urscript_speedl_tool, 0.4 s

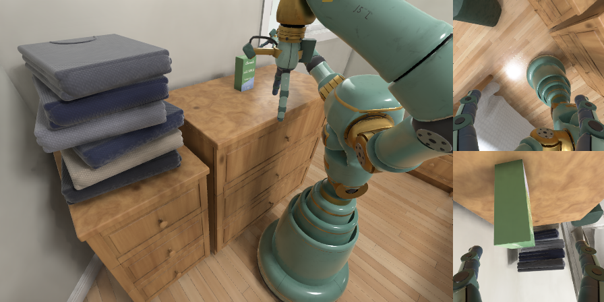R 183 247 1069, -64 61 -47, 56 -5 -83, 83, tips 0 -50 96, 0 49 97. L 94 158 335, 0 100 0, 9 0 100, 83, tips 0 50 96, 0 -49 97. Camera 762, 2 63 78, 100 -3 0

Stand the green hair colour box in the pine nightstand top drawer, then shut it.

speedl(in_tool([0.077, -0.050, 0.057, -0.07, -0.20, -0.15]), a=5) # right
rq_move(0) # right
set_thumb([0.000, 0.000, 0.000]) # right
set_index([0.000, 0.000, 0.000]) # right
speedl(in_tool([0.000, 0.000, 0.000, 0.00, 0.00, 0.00]), a=5) # left
rq_move(0) # left
set_thumb([0.000, 0.000, 0.000]) # left
set_index([0.000, 0.000, 0.000]) # left
